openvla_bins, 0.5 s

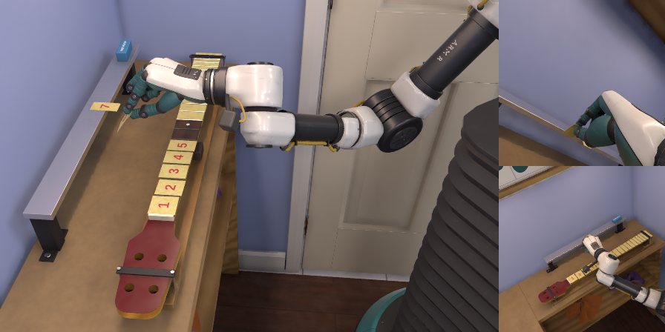R -198 -96 840, -74 46 50, -66 -64 -40, 0, tips 15 40 124, 17 52 126, 6 44 68, -10 41 61, -21 40 55. Base. Camera 617, 0 -75 -66

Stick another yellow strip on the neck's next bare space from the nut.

181 124 168 117 147 123 0 128 128 128 128 128 128 128 128 128 128 128 128 128 128 128 128 128 128
